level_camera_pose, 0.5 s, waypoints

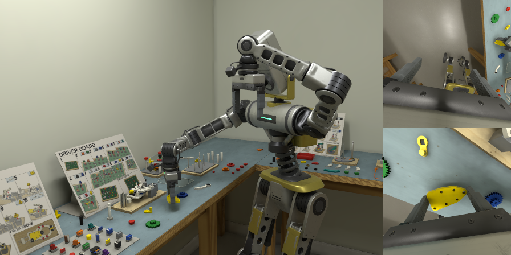R -101 578 1439, 0 100 0, -19 0 98, 85. L 178 167 1129, 0 100 0, -50 0 87, 110. Base. Camera 629, 0 19 98, 100 2 0
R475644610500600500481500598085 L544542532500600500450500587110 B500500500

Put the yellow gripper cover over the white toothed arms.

R457620619500600500528500596075
